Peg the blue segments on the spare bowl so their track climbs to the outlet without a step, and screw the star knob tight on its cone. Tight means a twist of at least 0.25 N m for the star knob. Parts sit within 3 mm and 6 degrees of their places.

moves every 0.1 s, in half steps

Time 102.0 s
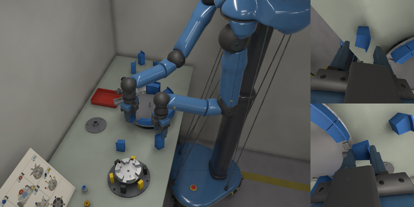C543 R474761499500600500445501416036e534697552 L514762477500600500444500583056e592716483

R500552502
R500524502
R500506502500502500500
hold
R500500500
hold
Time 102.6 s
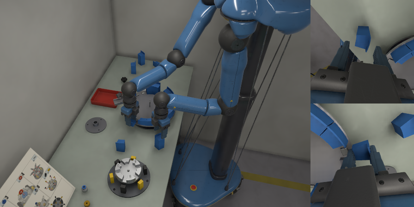C543 R474766499500600500444500417036e533697552 L514762477500600500444500583056e592716483

hold
hold
L500498502
hold
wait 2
R509500516 L500528500
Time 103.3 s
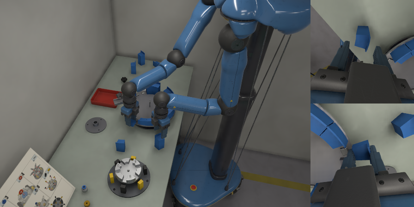C543 R474766499500600500444500417036e533697552 L514762477500600500444500583056e592716483

R516500531 L500556500
R520502537 L502570502
R520502533 L502570502
R517504527502500500500 L502560500
R513504519 L502542500500500502460
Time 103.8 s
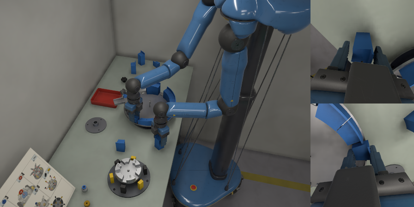C543 R479766507500600500444500417036e540703559 L514779477501600500444500583056e593716483

R507506510 L500522500500500502460
R504510504 L500506500500500500460
R502512502
R500512502 L500498500500500500460
R500512500 L500500500500500500490
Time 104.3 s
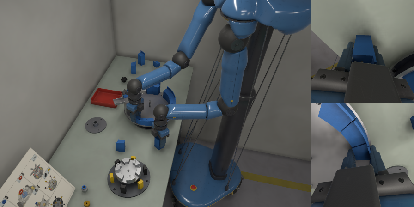C543 R480769509500600501444501417036e541704560 L514782477500600500444500583040e593716483

R500510500 L500500500500500500490
R500508500 L500500500500500500490
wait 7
L498500498
hold
L498500500
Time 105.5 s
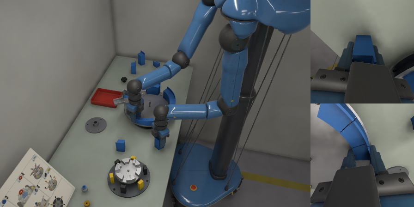C543 R480770509500600501444501417036e541704560 L514782477500600500444500583040e593716483

hold
R500508500500500500521 L498498500
R500504500 L498488500
R500500500 L498474500
L498454504
R500498500 L496434508
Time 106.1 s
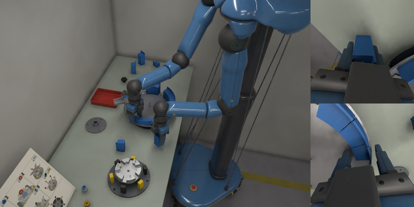C543 R480770509500600501444501417057e541704560 L513774478500600500444500583040e593716483

L493422514
R502494502 L489416521500498504500
R500476502 L481416527503492510500
R498454502 L478420531503488514500
R497420510 L476426537505486518500
